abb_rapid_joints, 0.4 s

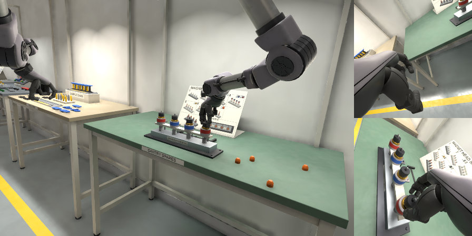R joints -29 35 107 16 -41 25, 344 -441 999, 0 0 -100, 99 -11 0, 40, tips 15 19 125, 23 74 126, 5 74 126, -11 40 65, -27 38 59. L joints 32 6 67 32 -73 -47, 627 249 1066, 0 0 -100, -74 68 0, 26, tips 16 -18 109, 23 -75 110, 5 -43 74, -11 -40 66, -27 -38 59. Torso joints 717. Base. Camera -463 45 1235, 90 -38 -23, -38 -93 5
T_ROB_R: MoveAbsJ [-28.6,35.3,107.4,16.1,-41.3,25.0], vmax, fine, tool0;
T_ROB_R: g_MoveTo 39.6;
T_ROB_R: Set_thumb [15.4,19.5,124.8];
T_ROB_R: Set_index [22.9,74.2,125.7];
T_ROB_R: Set_middle [5.0,73.9,125.6];
T_ROB_R: Set_ring [-11.4,40.5,65.5];
T_ROB_R: Set_little [-27.1,37.6,59.4];
T_ROB_L: MoveAbsJ [32.2,6.1,67.3,31.8,-73.2,-46.8], vmax, fine, tool0;
T_ROB_L: g_MoveTo 26.2;
T_ROB_L: Set_thumb [15.8,-17.9,108.6];
T_ROB_L: Set_index [23.5,-74.9,109.9];
T_ROB_L: Set_middle [5.0,-43.4,74.2];
T_ROB_L: Set_ring [-11.3,-40.1,65.7];
T_ROB_L: Set_little [-27.0,-37.6,59.2];
Set_torso [717.1];
Set_base [0.0,0.0,0.0];

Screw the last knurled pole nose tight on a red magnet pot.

T_ROB_R: MoveAbsJ [-25.1,49.6,102.9,67.8,-41.6,-36.6], vmax, fine, tool0;
T_ROB_R: g_MoveTo 39.7;
T_ROB_R: Set_thumb [15.3,19.6,124.8];
T_ROB_R: Set_index [22.7,73.9,125.7];
T_ROB_R: Set_middle [5.0,74.0,125.6];
T_ROB_R: Set_ring [-11.4,40.5,65.1];
T_ROB_R: Set_little [-27.1,37.6,58.9];
T_ROB_L: g_MoveTo 26.3;
T_ROB_L: Set_thumb [15.7,-18.1,108.6];
T_ROB_L: Set_index [23.8,-74.9,109.9];
T_ROB_L: Set_middle [5.0,-43.3,73.5];
T_ROB_L: Set_ring [-11.5,-39.9,65.5];
T_ROB_L: Set_little [-27.3,-37.6,58.7];
Set_base [0.1,0.1,0.0];
